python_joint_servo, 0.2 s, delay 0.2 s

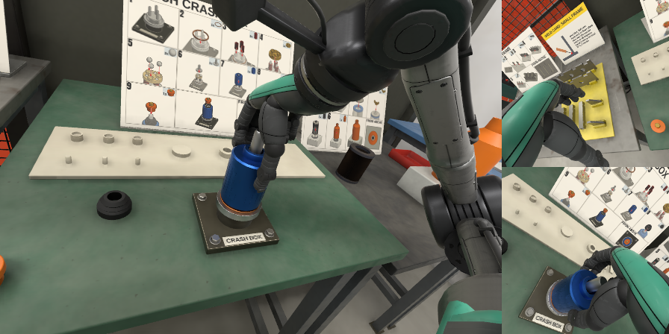R joints 100 75 -33 138 81 -115 72, 436 -272 108, -1 -1 -100, 93 -37 0, 58, tips 15 9 124, 24 82 125, 5 82 125, -10 43 56, -22 42 51. L joints 148 33 -64 99 92 -115 66, 469 83 285, 0 0 -100, -100 0 0, 96, tips 15 12 123, 21 -106 124, 4 -106 125, -13 -107 122, -28 -104 102. Torso joints 60. Base. Head -42 14. Camera 254 -62 268, 56 -65 -51, -61 -74 27
right.servo_j([1.744, 1.304, -0.579, 2.416, 1.420, -2.014, 1.260])
right.gripper.move(0.058)
right.move_thumb(0.015, 0.009, 0.124)
right.move_index(0.024, 0.082, 0.125)
right.move_middle(0.005, 0.082, 0.125)
right.move_ring(-0.010, 0.043, 0.056)
right.move_little(-0.022, 0.042, 0.051)
left.servo_j([2.591, 0.577, -1.113, 1.733, 1.606, -2.005, 1.155])
left.gripper.move(0.096)
left.move_thumb(0.015, 0.012, 0.123)
left.move_index(0.021, -0.106, 0.124)
left.move_middle(0.004, -0.106, 0.125)
left.move_ring(-0.013, -0.107, 0.122)
left.move_little(-0.028, -0.104, 0.102)
torso.move(0.060)
base.move(0.000, 0.000, 0.000)
head.move(-0.732, 0.243)

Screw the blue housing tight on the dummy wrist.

right.servo_j([1.744, 1.304, -0.579, 2.416, 1.419, -2.013, 1.259])
right.gripper.move(0.075)
right.move_thumb(0.015, 0.001, 0.124)
right.move_index(0.024, 0.091, 0.125)
right.move_middle(0.006, 0.091, 0.125)
right.move_ring(-0.010, 0.042, 0.061)
right.move_little(-0.021, 0.041, 0.055)
